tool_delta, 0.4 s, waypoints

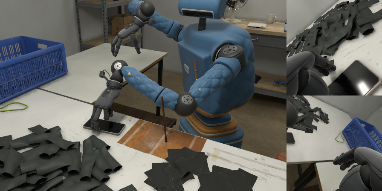R -74 339 1133, 0 100 0, -95 0 -30, 96, tips 17 -13 122, 29 106 123, 6 107 125, -18 107 121. L -155 538 840, -1 100 -1, 45 2 89, 95, tips 17 9 123, 29 -102 125, 6 -103 125, -13 -40 66. Camera 573, 1 45 89, 100 -1 0

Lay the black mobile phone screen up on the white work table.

R500500500500500500500 L500500519500500500497t500499500i500501500m500501500r500500500
